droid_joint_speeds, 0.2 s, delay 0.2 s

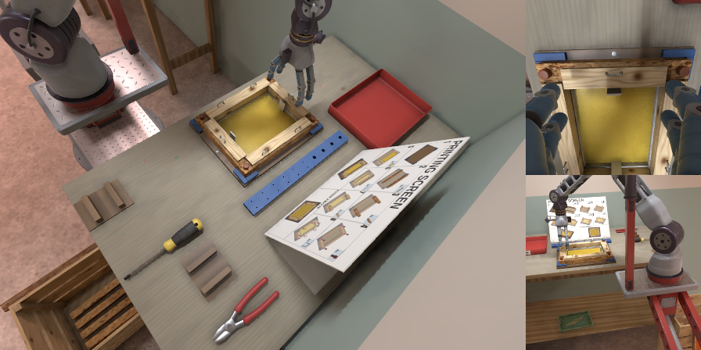R joints -49 36 91 0 53 49, 691 460 938, 0 0 -100, 100 0 0, 111, tips 18 -64 150, 18 63 150, -18 63 150, -18 -63 150. Torso joints 380. Base. Camera 1036 -15 1505, -27 35 -90, 65 75 10

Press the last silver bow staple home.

[0.01, -0.09, -0.03, 0.00, 0.11, -0.01, 0.00, 0.000, 0.000, 0.000, 0.000, 0.000, 0.000, 0.000, 0.000, 0.000, 0.000, 0.000, 0.000, 0.000, 0.000, 0.000, 0.00]
